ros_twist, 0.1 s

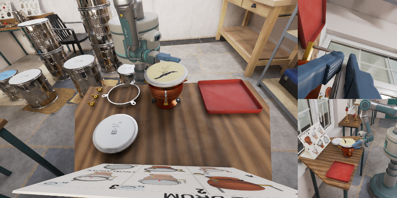R 496 214 168, 59 81 0, 1 0 100, 8. Base. Camera 1077 107 476, -75 -5 -66, 2 99 -10

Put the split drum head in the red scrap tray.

twist: {linear: {x: 0.063, y: 0.160, z: 0.077}, angular: {x: -0.11, y: 0.05, z: -0.55}}
gripper: {position: 0.000}
cmd_vel: {linear: {x: 0.000, y: 0.000}, angular: {z: 0.00}}
